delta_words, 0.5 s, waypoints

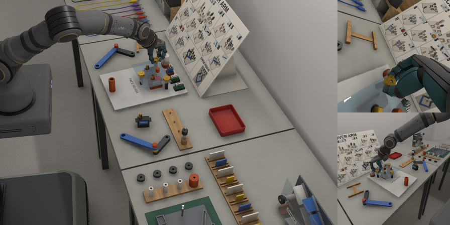R -8 1071 1355, 0 100 -2, 69 2 73, 18, tips 12 22 105, 18 53 105, 3 51 105. Camera 1134, 3 71 71, 100 -4 0

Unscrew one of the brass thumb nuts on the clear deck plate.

R right 1 up 1 away 1 tipaway 1 ccw 50 close 15t501516496i500490497m501495498
